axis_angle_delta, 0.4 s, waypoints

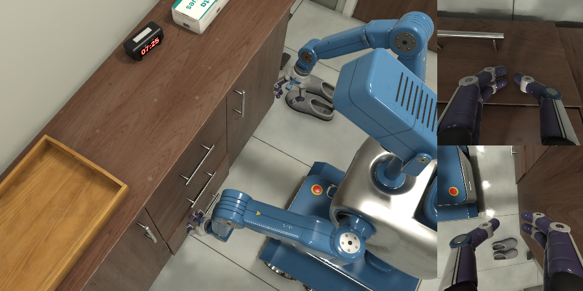R 482 -214 610, 15 24 -96, 99 -3 14, 36, tips 0 -27 145, 12 26 147, -12 26 146. L 593 298 267, 64 0 -77, 1 100 0, 12, tips 0 15 146, 12 -14 146, -12 -13 146. Camera 213 629 1955, 25 -36 -90, -85 -53 -2

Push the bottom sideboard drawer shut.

right position: 0.0 0.0 0.0; gripper: 3.6; thumb: 0.0 0.0 0.0; index: 0.0 0.1 0.0; middle: 0.0 0.1 0.0
left position: 1.0 0.1 0.3; rotation: -0.10 -0.95 0.30 0.7; gripper: 1.5; thumb: 0.0 0.0 0.0; index: 0.0 0.0 0.0; middle: 0.0 -0.5 0.2
